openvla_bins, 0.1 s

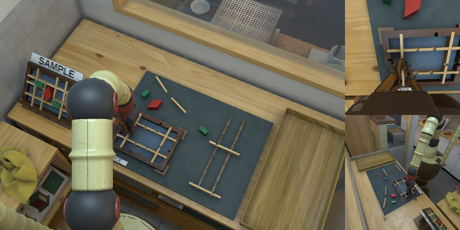R -171 59 1435, 1 45 89, 90 39 -21, 7. Camera 1352, -2 -45 -89

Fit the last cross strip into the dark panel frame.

128 129 129 128 128 128 1
